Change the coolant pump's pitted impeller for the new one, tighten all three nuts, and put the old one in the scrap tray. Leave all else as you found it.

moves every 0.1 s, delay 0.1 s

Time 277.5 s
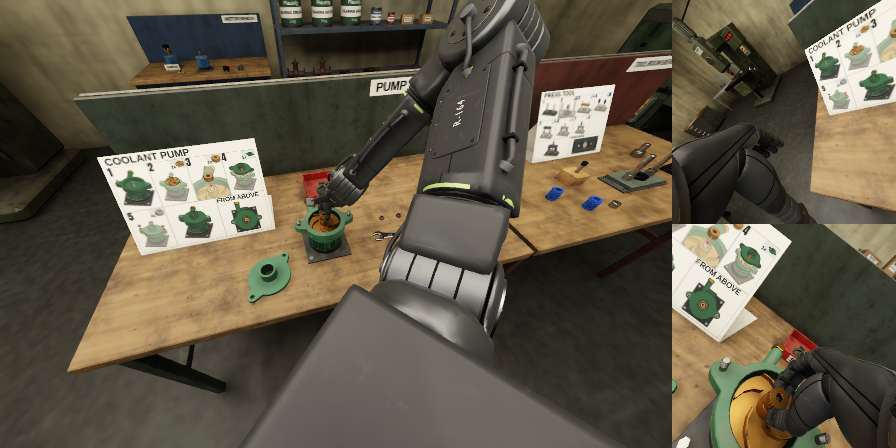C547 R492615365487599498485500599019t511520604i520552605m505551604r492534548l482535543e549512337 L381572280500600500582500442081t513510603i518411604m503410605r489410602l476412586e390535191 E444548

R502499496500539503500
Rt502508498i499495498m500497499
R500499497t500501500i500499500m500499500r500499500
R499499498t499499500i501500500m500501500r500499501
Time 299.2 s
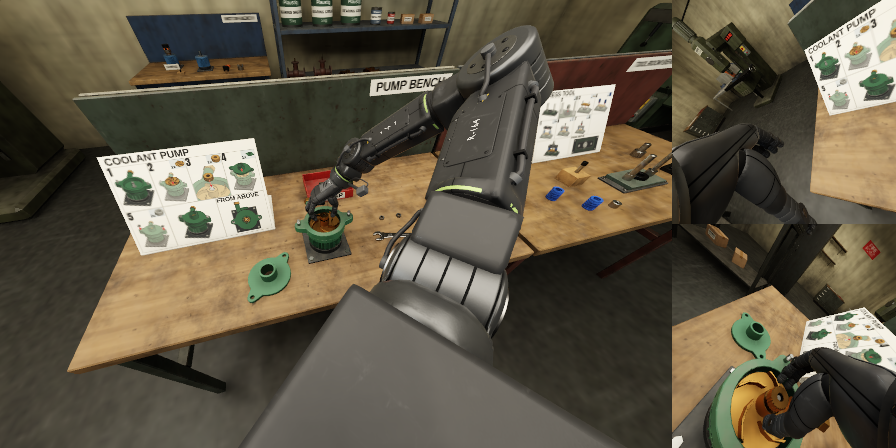C547 R491615364500600500401500485039t512513605i520565605m506565605r492534555l482533550e559523338 L381572280500600500582500442081t513510603i518411604m503410605r489410602l476412586e390535191 E444548

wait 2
R500498498t500504500i500497500m500497500
Rt500506500i500495500m500495500
R500498498501501500500i500495500m500495500
Rt500505500i500495500m500495500
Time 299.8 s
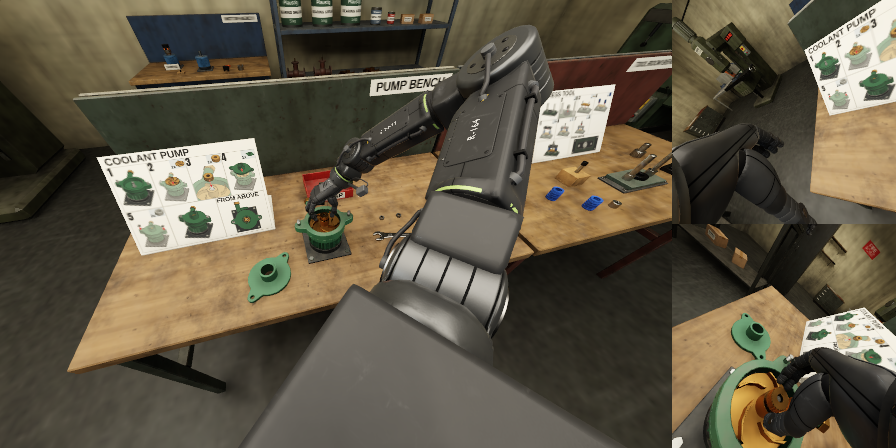C547 R491615364500600500401500485034t512516605i520562605m506562605r492534555l482533550e559523338 L381572280500600500582500442081t513510603i518411604m503410605r489410602l476412586e390535191 E444548

R501499498500502500500t500505500i500495500m500495500
R501499499500502500500t500500499i500495500m500495500
R501499499500502500500i500494500m500494500
R500499499500502500500t501499500i500494500m500494500
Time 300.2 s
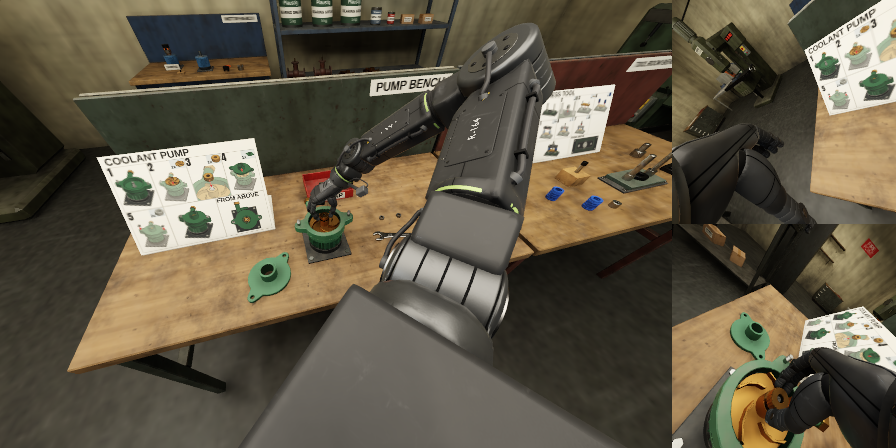C547 R491615364500600500401500487024t512519605i520556606m506556605r492534555l482533550e559522337 L381572280500600500582500442081t513510603i518411604m503410605r489410602l476412586e390535191 E444548

R500499499500503500500t501500500i500499500m500499500
R501499499500509500500t501513498i499494498m499495497l500500499
R502499499500515500500t502525492i498489495m499490494r500500498l500500498
R501499499501522500500t503532487i498484493m499485492
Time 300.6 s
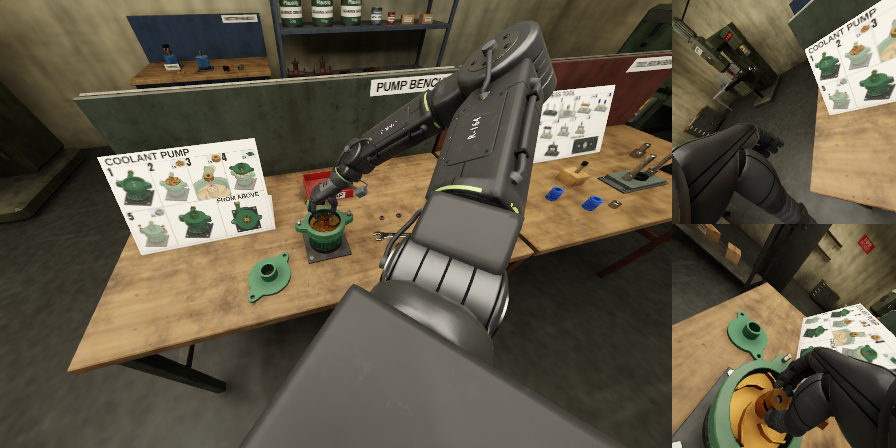C547 R491615364500600500400500493020t512520604i520553606m505553605r492534555l482533549e559521337 L381572280500600500582500442081t513510603i518411604m503410605r489410602l476412586e390535191 E444548

R501499499501526500500t504530488r500500498l501500498
R501498499500529500500t504530487i497483493m499485493r500500498l501500498
R501498499500529500500t504530488i497484494r500500498
R501499499500529500500m500485493r500500498l500500498
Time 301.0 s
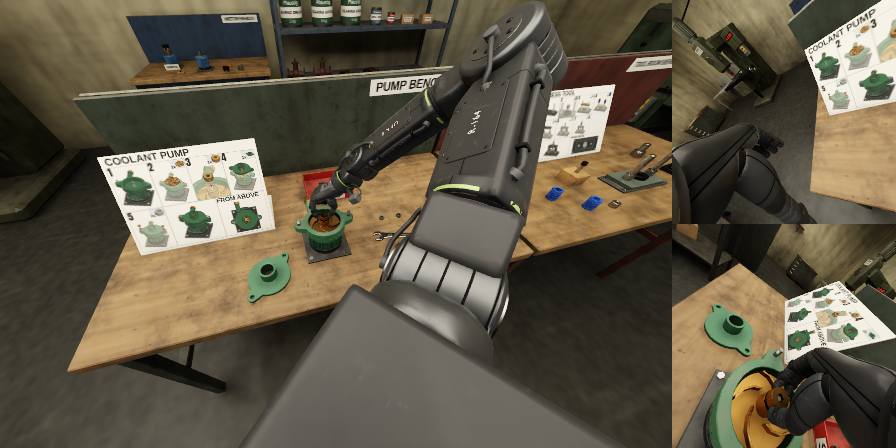C547 R491615364500600500402500519018t512522604i520552605m504552605r492534553l483533547e558517336 L381572280500600500582500442081t513510603i518411604m503410605r489410602l476412586e390535191 E444548

R501499499500529500500
R501499499500530500500t505530487i496483493r500500498l500500498
R501499498501528500500
R501499498501520500500t507527489i496485494m500487494r500500498l500501498
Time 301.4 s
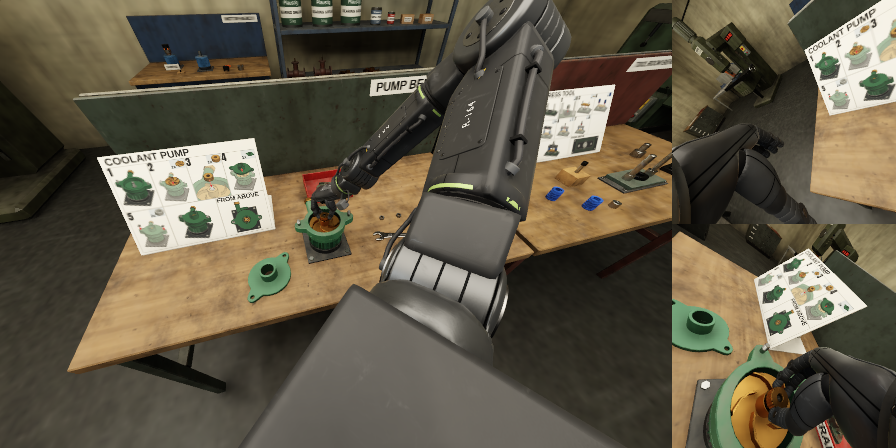C547 R492615365500600500414500551017t510522604i521552605m505552605r492534550l482533545e553512335 L381572280500600500582500442081t513510603i518411604m503410605r489410602l476412586e390535191 E444548

Rt506522493i498488496m500490496r500501498
hold
Rt507525491i498486495m499488495l500501499
Rt507528489i497484494m499486494r499501499
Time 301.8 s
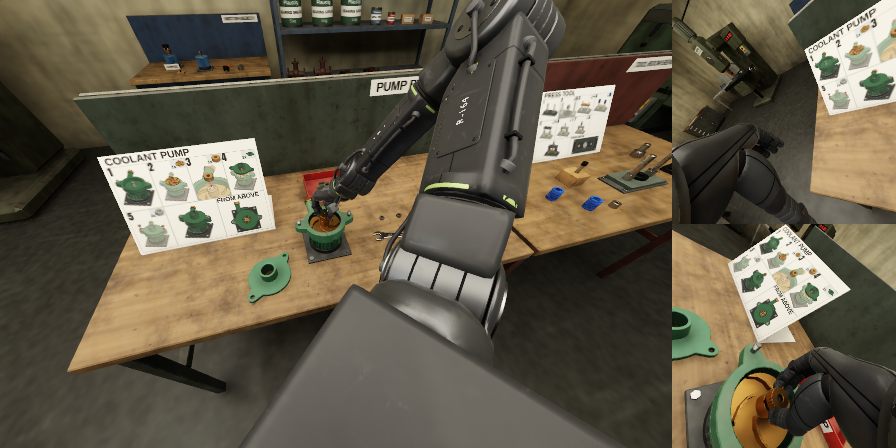C547 R492615365500600501424500566018t510522604i521553605m505552605r492535548l482534543e551510335 L381572280500600500582500442081t513510603i518411604m503410605r489410602l476412586e390535191 E444548

Rt507530487i496483493m499485493
Rt506526490i497485494m499487494
R500500499500501500500t506523492i497487495m500490495r500501499
Rt503512497i499493498m500495498
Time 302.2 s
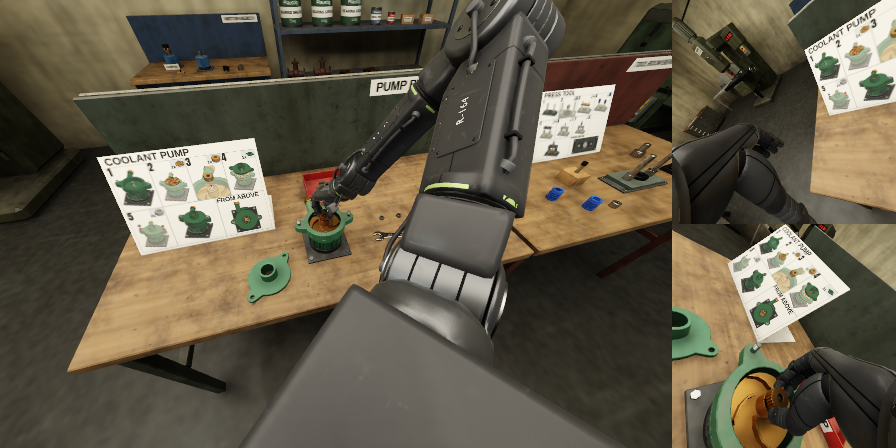C547 R492615365500600501424500565018t511522604i520553605m504552605r491536547l482535543e550510335 L381572280500600500582500442081t513510603i518411604m503410605r489410602l476412586e390535191 E444548

Rt500501500i499500500m501500500r500499500
R500499499500499500500t500499500i500501500m500501500r500499501
Rt500499500i500502500m500502500
R501500499500492500500t500499500i500502500m500502500
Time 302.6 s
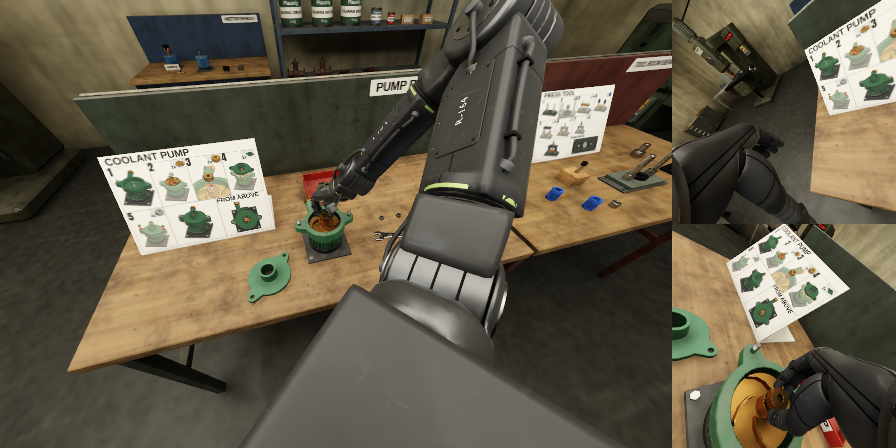C547 R492615365500600500425500566021t510520604i520554606m505553605r492535547l482535543e550510335 L381572280500600500582500442081t513510603i518411604m503410605r489410602l476412586e390535191 E444548

R500499498500481500500t500498500i500503500m500503500
R500499498500471500500t501493500i500509500m500509500r500500502l500499502
R500499499500466500500t502493500i500509500m500509500r500498503l500498505
R501500499500464500500t502496500r500499505l500499503
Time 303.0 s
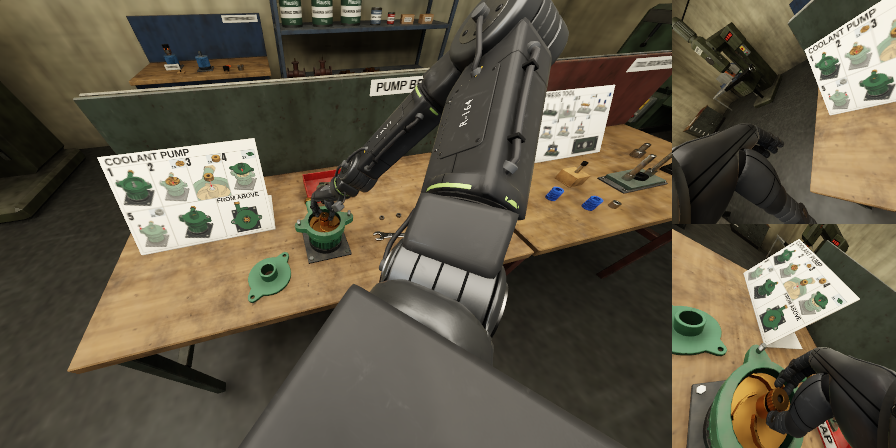C547 R491615365500600500414500552028t511517604i520558606m505557605r492535548l482535543e553512335 L381572280500600500582500442081t513510603i518411604m503410605r489410602l476412586e390535191 E444548

R501500498500464500500t501500500m501503500
R501499498500464500500r500500502l500500501e511522506
R500499498500464500500r500500502
R500499499500470500500
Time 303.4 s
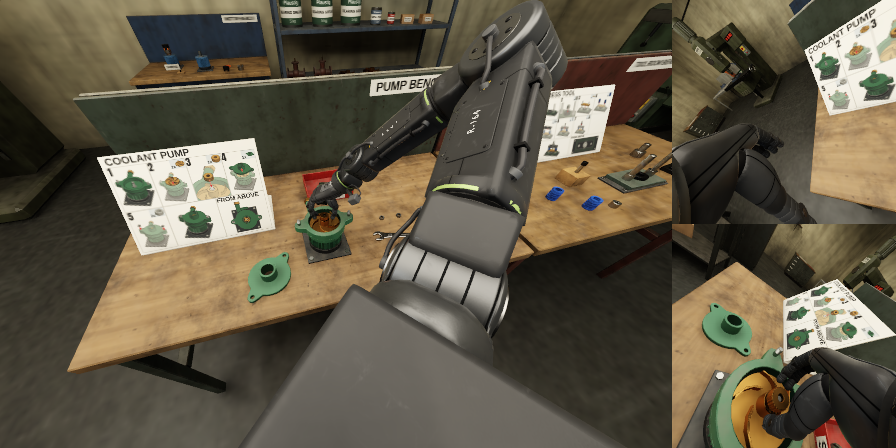C547 R491615364500600500401500511038t512514604i520565606m505564605r492534553l482533546e558518336 L381572280500600500582500442081t513510603i518411604m503410605r489410602l476412586e390535191 E444548

R501499499500481500500r500500502l500500501
Rr500500502l501500501
Rl501500501
Rl500500501
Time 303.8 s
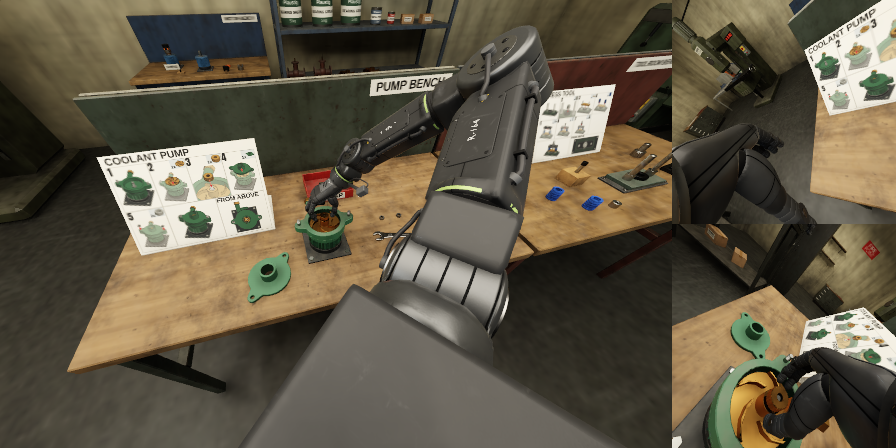C547 R491615364500600500401500484038t512514604i520565606m506564605r492534555l482533548e560523338 L381572280500600500582500442081t513510603i518411604m503410605r489410602l476412586e390535191 E444548

Rl500500501
Rl500500502
hold
R501500498t500503500i500497500m500497500
R501500497500501500500t500505500i500494500m500495500
R500499497500502500500
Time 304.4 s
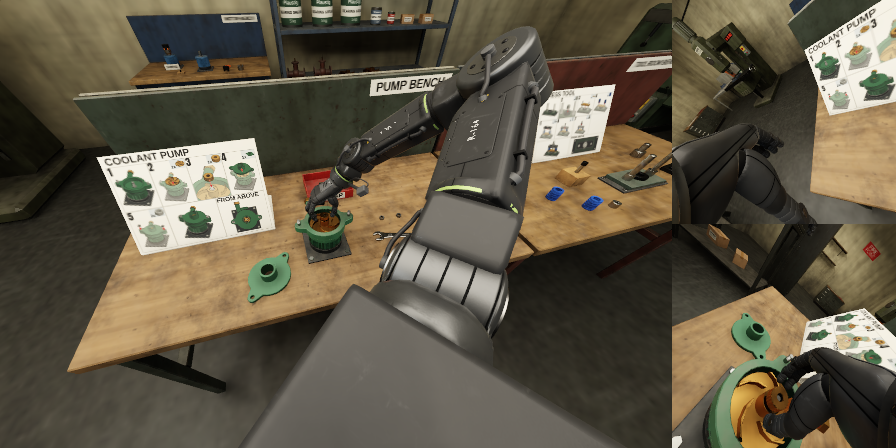C547 R491615364500600500401500484037t512514604i520564606m506564605r492534556l482533550e560523338 L381572280500600500582500442081t513510603i518411604m503410605r489410602l476412586e390535191 E444548

R500499498t500504500i500494500m500495500
R500499499500502500500t500504500i500494500m500495500
R501499499500502500500i500494500m500495500
R501499499500502500500t500499500i500494500m500495500
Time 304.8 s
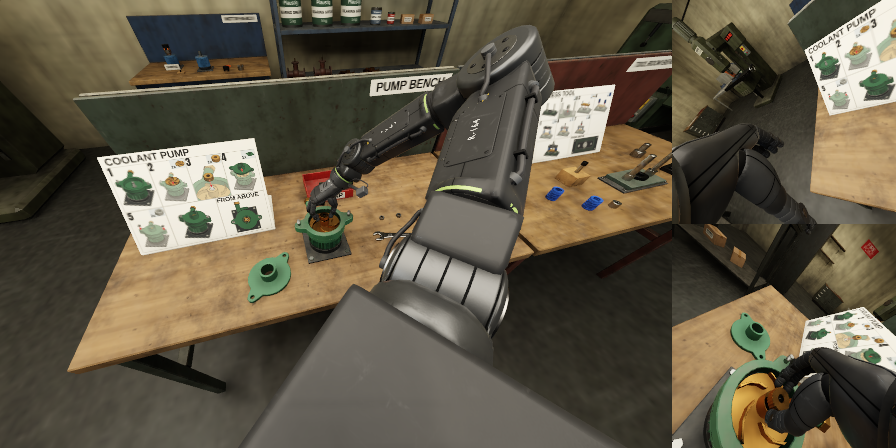C547 R491615364500600500401500486026t512519604i520557606m506557605r492534556l482533550e560523338 L381572280500600500582500442081t513510603i518411604m503410605r489410602l476412586e390535191 E444548

R500499499501502500500i500494500m500495500
R500499499501503500500t500501500i500498499m500499500
R501499499500508500500t501515497i498493497m499495497r500500499l500500499
R502499499500515500500t503528491i497487495m499489495r500500497l500500498
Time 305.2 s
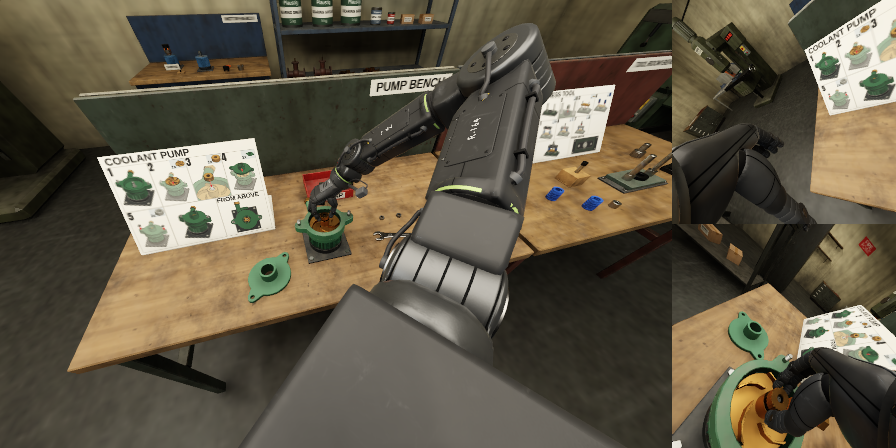C547 R491615364500600500401500489023t512518605i521552606m506553606r492534556l482533550e560522338 L381572280500600500582500442081t513510603i518411604m503410605r489410602l476412586e390535191 E444548

R501499499500522500500t504535485i497482493m499484492l501500498
R501498499500526500500i497482492l501500498
R500498499500529500500t506533485i496480492m499483492r500500498l501501498
R500498499500529500500r500500498
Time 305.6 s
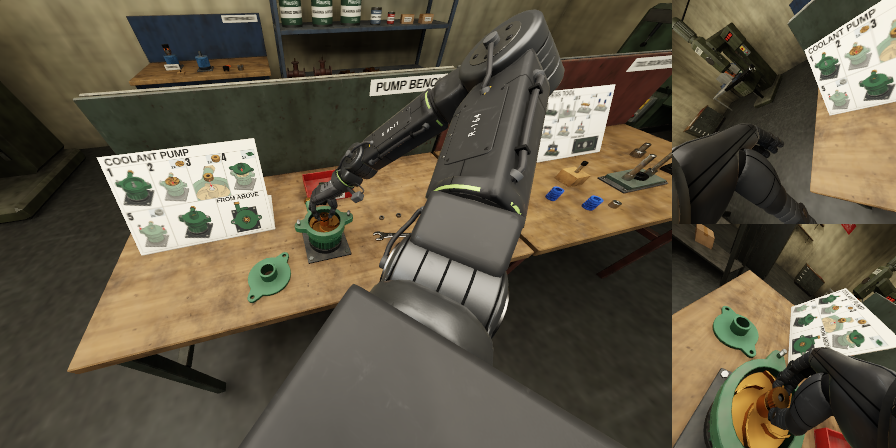C547 R491615364500600500401500515018t509522604i521552605m505553605r492534553l482533548e558517336 L381572280500600500582500442081t513510603i518411604m503410605r489410602l476412586e390535191 E444548

R501498500501530500500t507527490i498484494m500487494r500500498l500500498
R501498500500530500500i502482493r500500498l500500498
R502499499500530500500t507532487i502480492m501487494r500500498
R502499498500528500500t508530488i499483493m500488494r500500498l500500498
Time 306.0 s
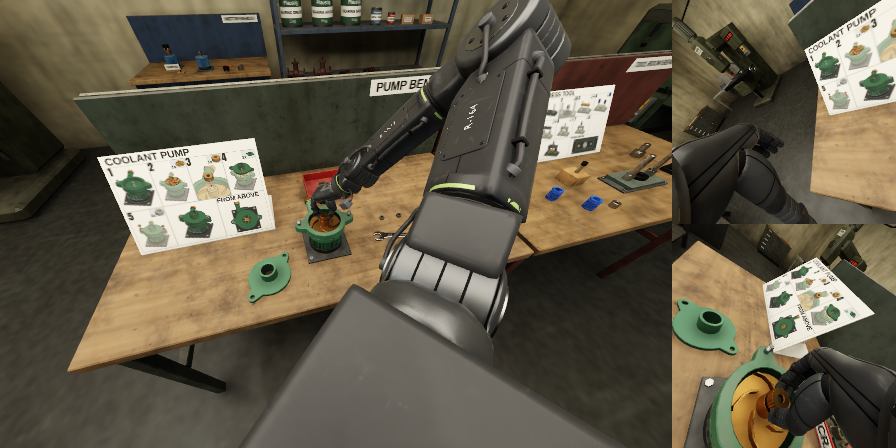C547 R492615365500600500410500544018t509521604i518552606m505552605r492534551l482534546e555513335 L381572280500600500582500442081t513510603i518411604m503410605r489410602l476412586e390535191 E444548

R502499497500520499500t509531487i496483493m499487494r500501498
R501498497t511533485i493482493m499485493l500501498
Ri494482492m499484492
Rt512533485i494481492r500501499
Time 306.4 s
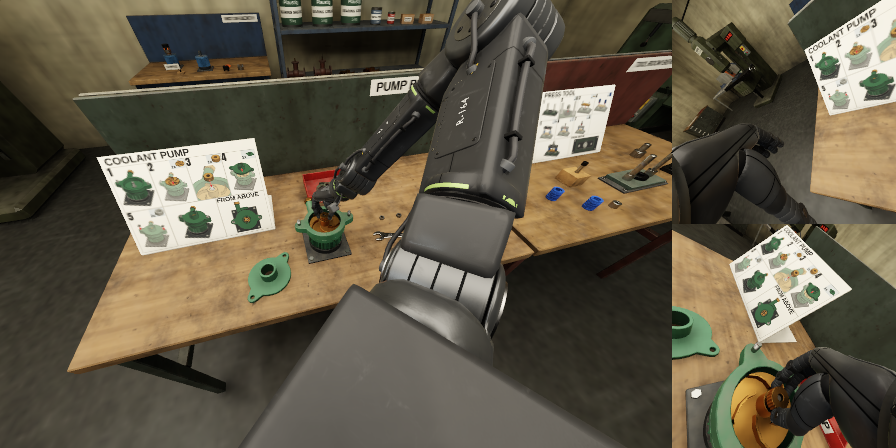C547 R492615365500600500424500565016t507523604i522551606m504552605r492534548l482534544e551510335 L381572280500600500582500442081t513510603i518411604m503410605r489410602l476412586e391535191 E444548

Rt513533485i496480491
hold
R500498496500500500500t511529488i501483493m497488494r499501499
R500499497500501500500t511525490i502485494m498490495e495499501
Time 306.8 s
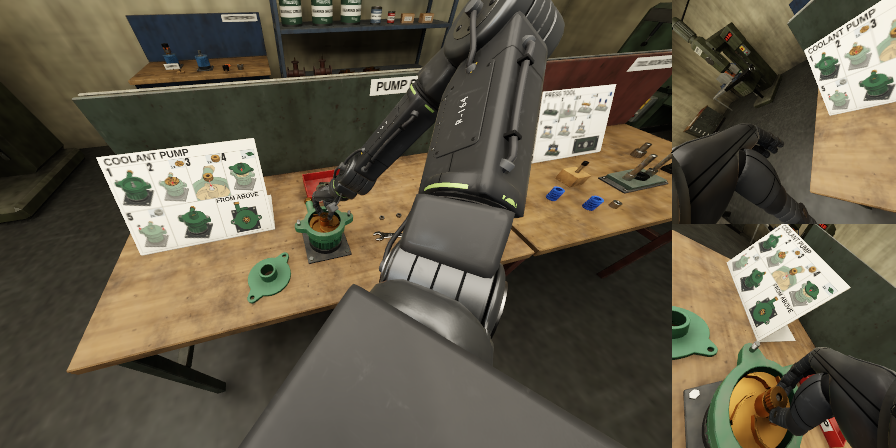C548 R492615365500600500425500566017t509522604i516553606m507551605r492535547l482535543e550510334 L381572280500600500582500442081t513510603i518411604m503410605r489410602l476412586e390535190 E444548

Rt506513497i501492498m499495498e495499501
R499498497500500500500t499500500i499499500m501500500r501499500
R499498497500498500500t499499500i496500500m501502501
R499499497t499498500i497500500m501502500
